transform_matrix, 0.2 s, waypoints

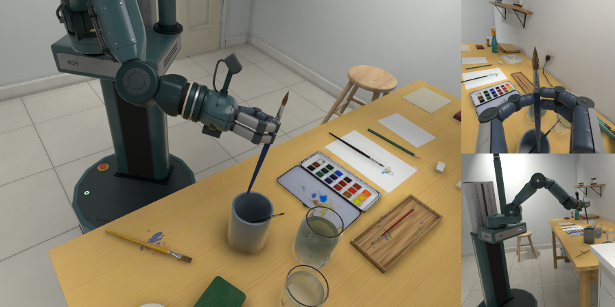R 460 496 270, -3 98 -20, 95 9 29, 5, tips 0 -12 108, 10 8 109, -10 8 109. Camera 879 453 582, -74 -5 -67, -15 99 9
matrix: -0.301 0.953 -0.027 0.460 0.186 0.086 0.979 0.496 0.935 0.289 -0.203 0.270; gripper: 0.005; thumb: 0.000 -0.012 0.108; index: 0.010 0.008 0.109; middle: -0.010 0.008 0.109

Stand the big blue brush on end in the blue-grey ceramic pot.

matrix: -0.164 0.986 -0.026 0.466 0.139 0.049 0.989 0.500 0.977 0.159 -0.145 0.269; gripper: 0.000; thumb: 0.000 -0.009 0.106; index: 0.010 0.006 0.108; middle: -0.010 0.006 0.108
